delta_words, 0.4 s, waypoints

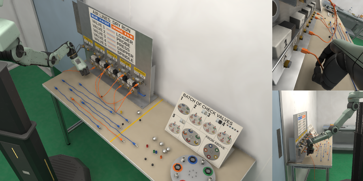R -402 1428 1662, 20 97 13, 56 0 -83, 0, tips 22 45 129, 25 63 131, 8 52 90, -14 48 80. Base. Camera 1464, 0 70 71, 100 0 0

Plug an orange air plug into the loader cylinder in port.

R left 30 up 5 away 5t500505497i501495497m500500499r500501499
